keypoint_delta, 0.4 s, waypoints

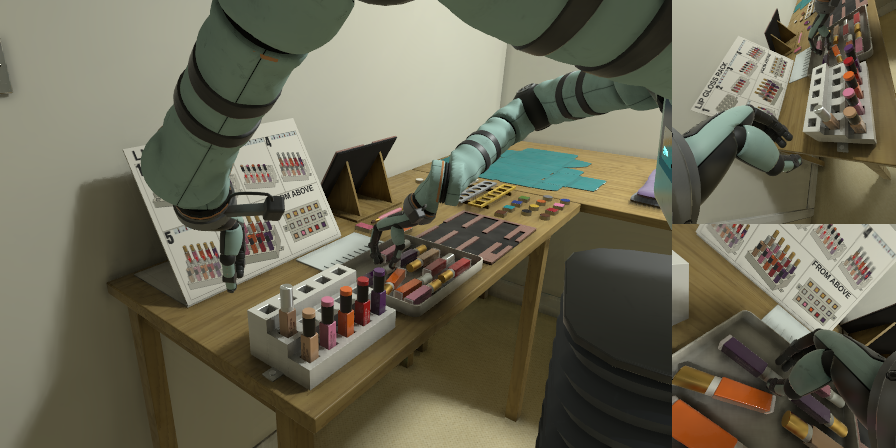R 96 433 889, -10 99 -11, -73 0 68, 21, tips 13 23 104, 18 56 105, 4 56 105. L -131 292 557, 0 100 0, 6 0 -100, 21, tips 13 -22 104, 18 -56 105, 4 -56 105. Base. Camera 466, 0 37 93, 100 0 0

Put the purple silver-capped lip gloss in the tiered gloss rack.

R499505498504500497497500503t500500500i500500500m500500500 L500500500500500495500500504t500500500i500500500m500500500
